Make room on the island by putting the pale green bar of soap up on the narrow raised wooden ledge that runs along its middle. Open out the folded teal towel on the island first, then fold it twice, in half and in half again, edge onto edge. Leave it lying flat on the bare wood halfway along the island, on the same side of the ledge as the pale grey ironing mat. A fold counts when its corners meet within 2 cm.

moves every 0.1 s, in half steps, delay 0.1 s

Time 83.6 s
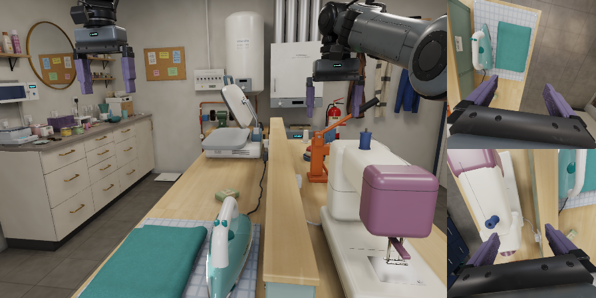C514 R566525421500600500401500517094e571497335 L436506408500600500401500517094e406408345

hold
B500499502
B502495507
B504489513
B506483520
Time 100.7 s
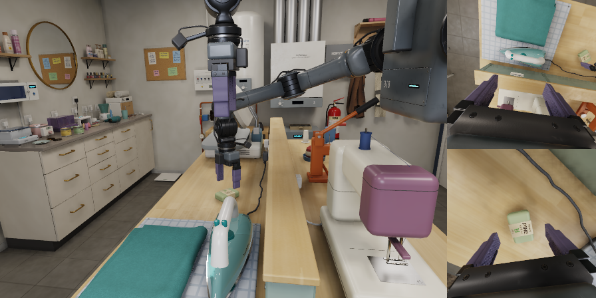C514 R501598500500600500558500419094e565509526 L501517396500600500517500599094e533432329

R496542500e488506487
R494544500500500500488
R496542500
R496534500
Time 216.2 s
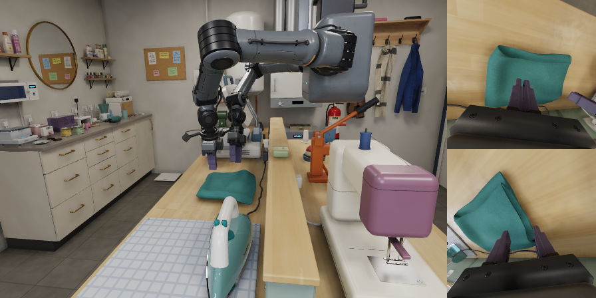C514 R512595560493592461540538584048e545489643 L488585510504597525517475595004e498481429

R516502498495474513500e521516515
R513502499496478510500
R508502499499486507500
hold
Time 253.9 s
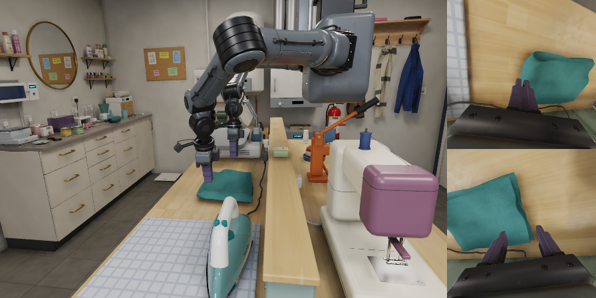C514 R510589559497599486517514597060e531479628 L484588484504597525513475596004e509483408

L506506510494466496523
L508504510494466496500
L511504511492464497520e487500516
Re498496496 L509506511492464497500e489502520
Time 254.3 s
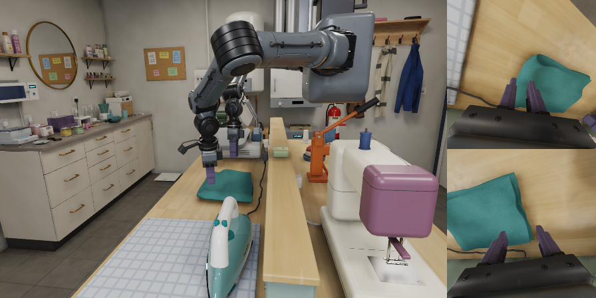C514 R510589559497599486517514598060e531479628 L486589486501598521488479597027e507485410

L506506510494466496508e488502518
L508506510494466496500e490506517
L510506509494466496508e490508517
L511506511494466496500
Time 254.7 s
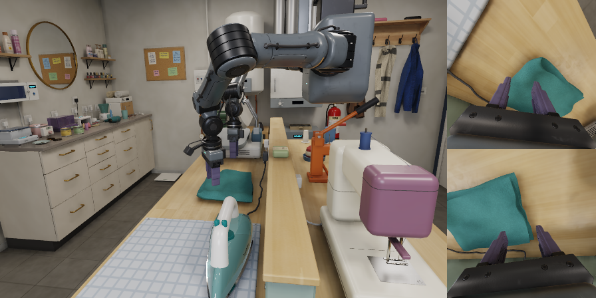C514 R510589559497599486517514597060e531479628 L488590488499599516461485591044e505486414

L509506507492466497509
L508504510495464498500
L510506509494464496508
L511506511494466496500
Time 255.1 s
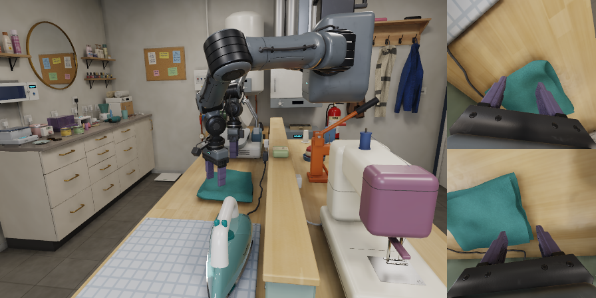C514 R510589559497599486517514597060e531479628 L490591490497599511438490578062e503488418

L509504511492466497508
L510504509492466497500
L510506509494466496508
L510506509494466496500e490504523
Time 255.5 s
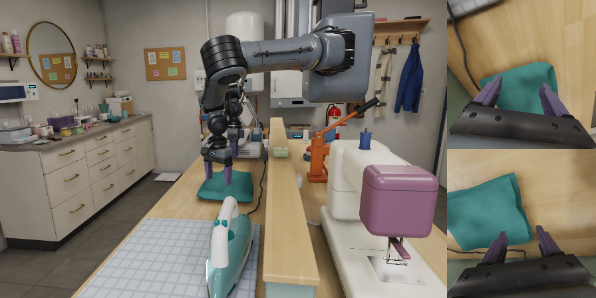C514 R510589559497599486517514598060e531479628 L493592492498600505419496559078e500490424

L510506509494464496504e490504528
R500500500 L511512511495464498500
L515518509497466499500
L514524507499468498500
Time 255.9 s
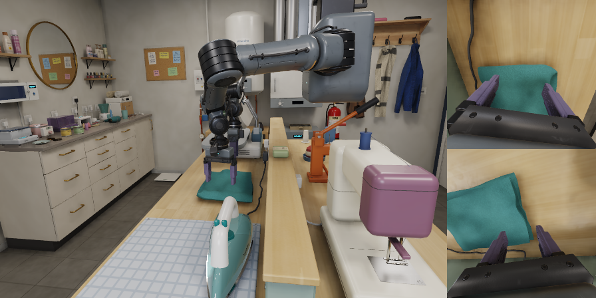C514 R510589559497599486517514597060e531479628 L495595495500600500405500532090e498493430

L510526504500470500500
L509530501500482500500
L505530496
L501528491500504500500
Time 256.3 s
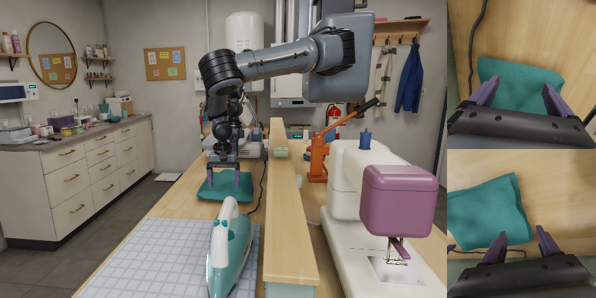C514 R510589559497599486517514598060e531479628 L498600495500600500401500515090e499497430

L499524492500510500500
L499524492500510500500
L498522494500508500500
L498518496
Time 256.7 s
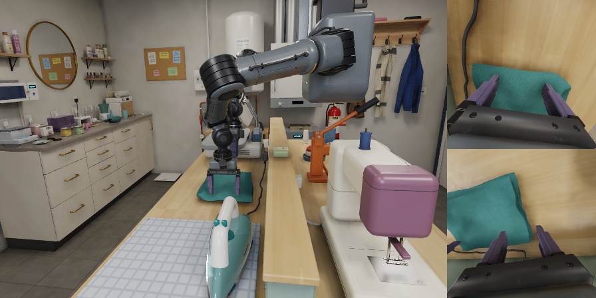C514 R510589559497599486517514597060e531479628 L497607494501600500402501520090e500501430

L501514497500504500500
hold
hold
L502504499
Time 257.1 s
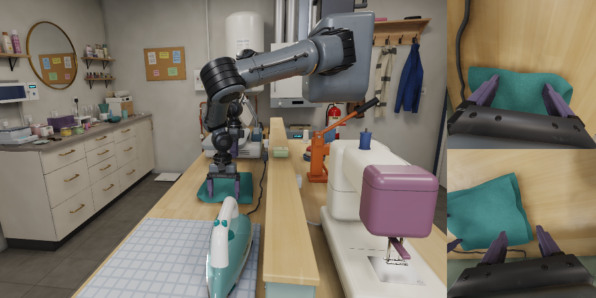C514 R510589559497599486517514597060e531479628 L497608493501600500403501523090e500501430

hold
R504502498500500500507 L502502499500500500500
R517512495496500500500 L502494499
R535524490492498501514 L502484499
R543532489490498502500 L502478499e496482502
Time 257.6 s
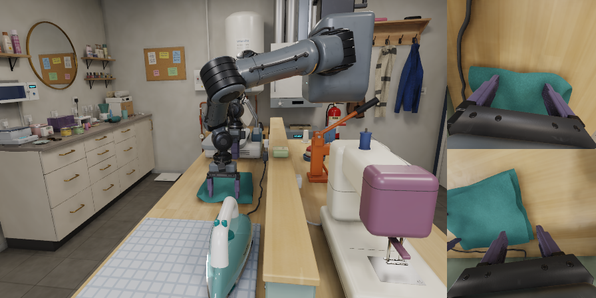C514 R512591558497599484517516597060e531480629 L497607493500600500403500522090e500501430

R542534487487500501519 L499474498
R538534487490500502500 L497470499
R533536491492500501500 L499468498
R524538490e510542509 L497466497
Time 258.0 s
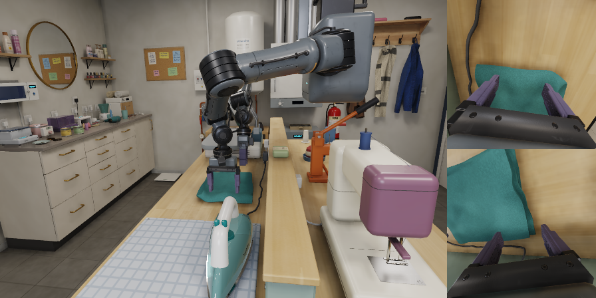C514 R521598555496597476516524596079e535487633 L497601493500600500403500522090e499497429

R514538492e504540498 L498466496
R509536490498500501500e500532494 L498466494
R506532489e495524489 L496470495
R503520486 L498482496
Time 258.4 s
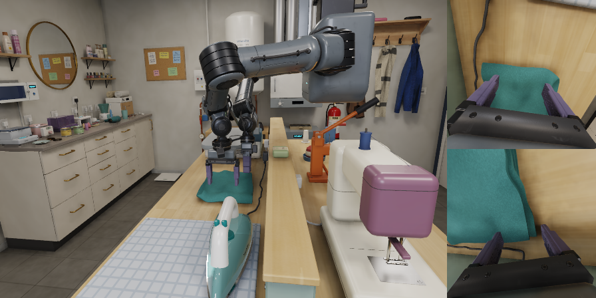C514 R524606553496597474516526595079e536495633 L497594492500600500403500522090e500493427

R499508483
R496502484
R499500487
R500500489
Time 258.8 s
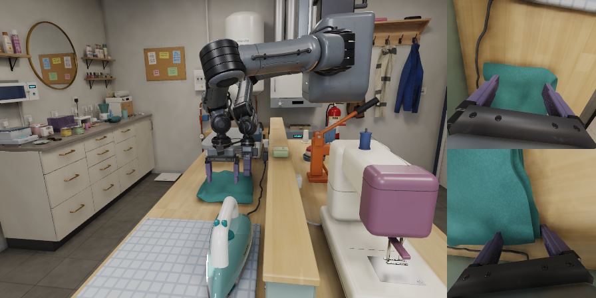C514 R524608550496597474516526595079e534498630 L497592492501600500403500522090e500491426

R501500491
R501500491
R501500491
R500500494
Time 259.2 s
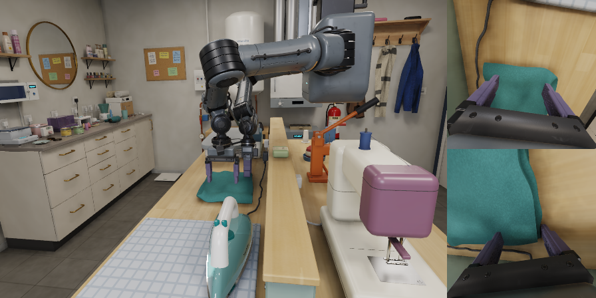C514 R524608548496597474516526595079e532498628 L497592492501600500403501522090e500491426

hold
hold
R497492510500502500500
R495484519
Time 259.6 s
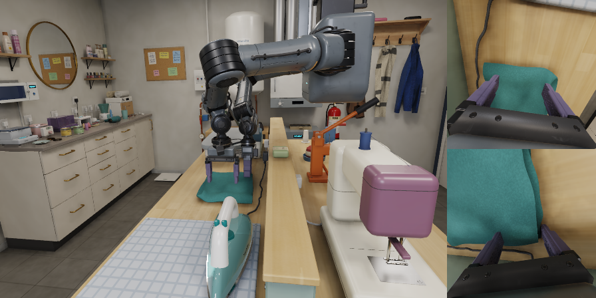C514 R524608548496597474516526595079e532499627 L497592492501600500403501523090e500491426

R489472526 L499500503
R478460526
R469456524
R465460521
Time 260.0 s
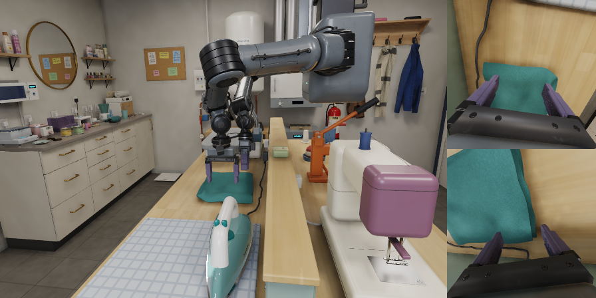C514 R521601553496597474517526595079e535494632 L497592492501600500403501523090e500491426

R466468518e503466507
R469476515
R481486508
hold
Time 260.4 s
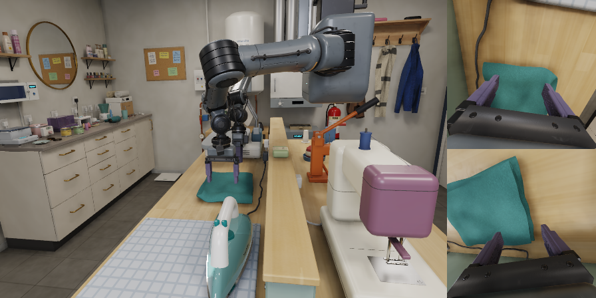C514 R514594557496597474517526595079e536487634 L497592492500600500403500523090e500492426

R499500498
hold
hold
hold
R477502492 L494506502
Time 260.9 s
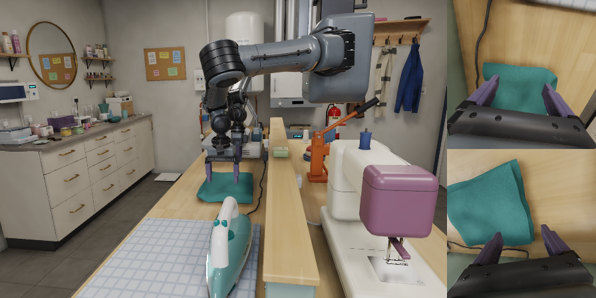C514 R513594557496597474517526595079e536486634 L497592492501600500403501522090e500492426

R455504484 L487510505501500502497
R443506478501500502500 L483512505499502503500
R443506478 L483514507
R442506479 L481514508500502500500
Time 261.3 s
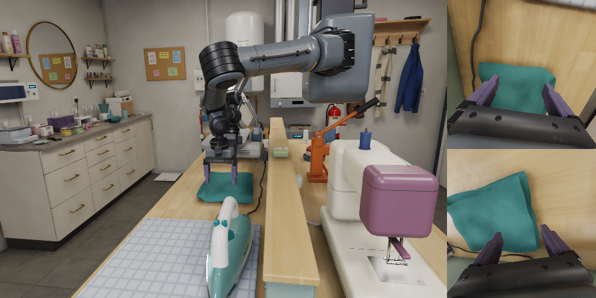C514 R505595554496597474517526595079e532487630 L494594493500600500403500523090e499493427

R439506477 L481514508
R441508477 L483514507
R443510478 L485518506500502500500
R447518476e477506453 L485526506
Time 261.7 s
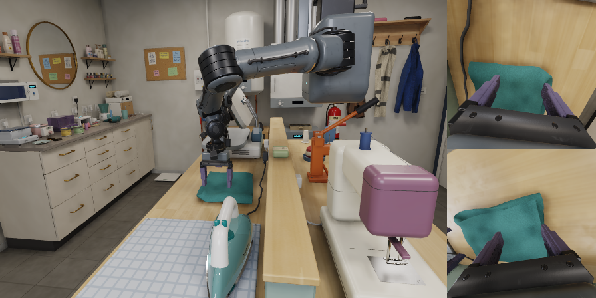C514 R492597549495597475516526595079e527489621 L491597494500600500403500524087e498494430

R454524478e480516456 L487532505
R470524484e487518469 L492530501501500502500
R486520493 L497528499
R495514498 L498524501
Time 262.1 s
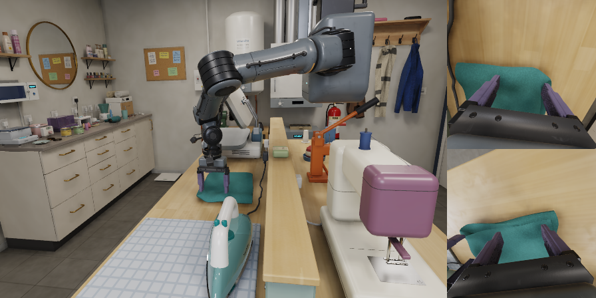C514 R482601545496597475516526595079e522492612 L488604495500600500403500525087e498498433

R501510502 L500520500500500500497
R499508503 L500514500500500500509
R498508505 L500510500
R494506507
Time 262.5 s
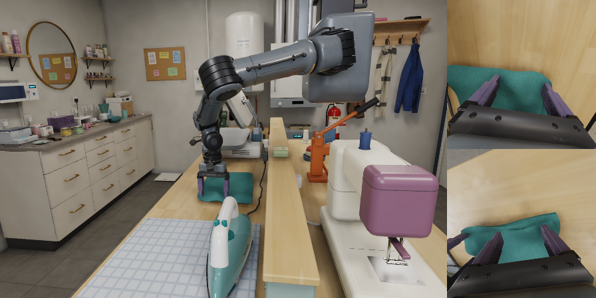C514 R482604545495597475516526595079e522494611 L488608495499600500403499525087e498500433

R493504509
R493502509
R495504509
R494504507
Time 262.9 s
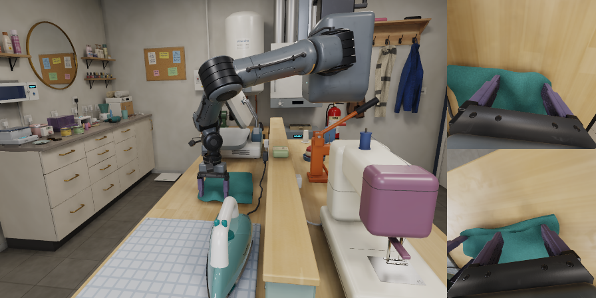C514 R480605546495597475517526595079e522494612 L487608495499600500403499525086e498500434

R498506505
R499504503
hold
hold
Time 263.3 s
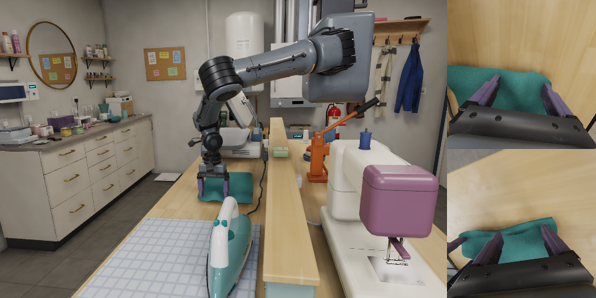C514 R480605547495597475517526595079e522495612 L487608495499600500403499525086e498500434

R501488502 L502486499
R502474504 L502468499
R507466506 L500456496500502500500e498470490
R515464509502500499500 L499452492e499466487
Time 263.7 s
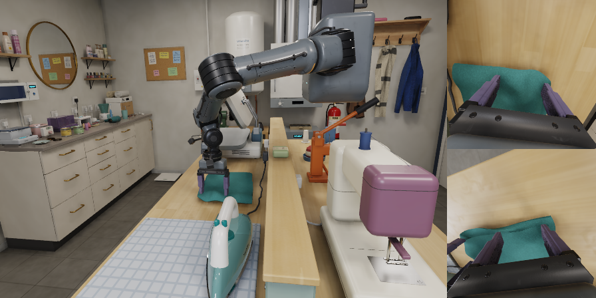C514 R480602548495597475517526595079e523493613 L488604495499600500403499525086e498499433

R526460515504500498500 L498450486e502466480
R536458520504500498500 L499448481
R543460526506500498500 L499448477499500498500
R546460527506500500500 L499448477
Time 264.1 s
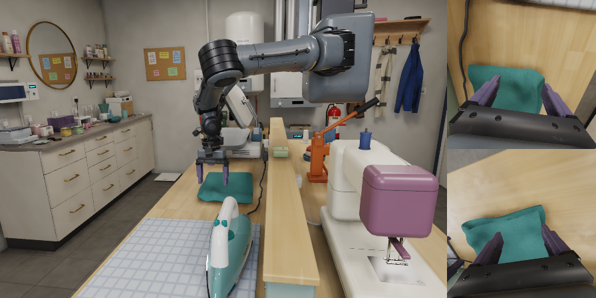C514 R488592552496597478517522596079e526485620 L488591491500600500403500526086e499490426

R545460525506500500500 L498448475
R545462525506500498500 L501450476
R540466523506500498500e516466524 L500456478
R534472519 L499464483e508464484
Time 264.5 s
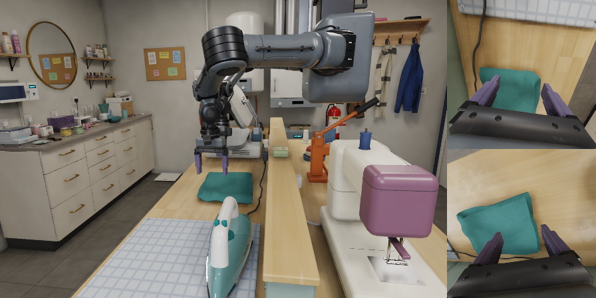C514 R496584557496598482517519597079e530480626 L487581486500600500403500526086e501485421

R518484512 L498480490
hold
hold
L500500500
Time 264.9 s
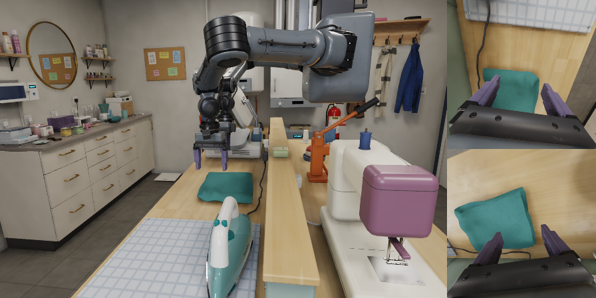C514 R500581559496598483517518597079e532477629 L487577484500600500403500526086e502480419

hold
hold
hold
hold
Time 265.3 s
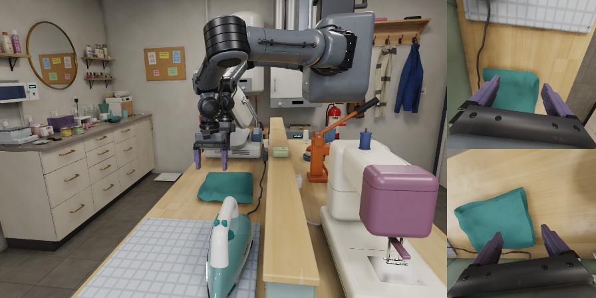C514 R500581559497598483517518597079e532477629 L487577484500600500403500526086e502480419

hold
hold
hold
hold
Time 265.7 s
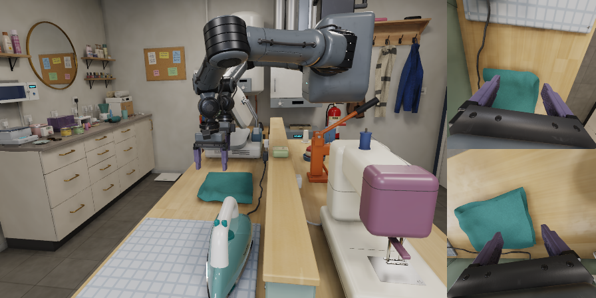C514 R500581559497598483517518597079e532477629 L487577484500600500403500526086e502480419

done
